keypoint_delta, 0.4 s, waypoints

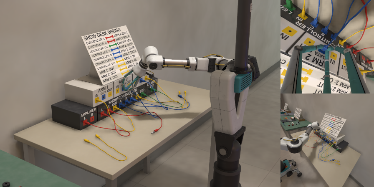R -83 802 2222, -51 81 29, -50 -1 -86, 6, tips 0 -21 197, 1 2 198, -5 2 200. Base. Camera 940, 0 35 94, 100 -1 0

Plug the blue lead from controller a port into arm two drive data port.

R488499508516499531481499470t500526490i466479478m538480477 B500500500
